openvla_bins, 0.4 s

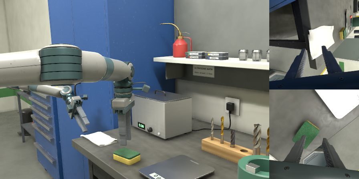R -34 189 1067, 4 98 18, -26 18 -95, 49. L -253 191 1459, 50 65 -57, 29 -74 -60, 45. Camera 474, -4 -98 -18

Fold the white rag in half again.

128 128 128 128 128 128 97 135 136 122 129 129 128 90
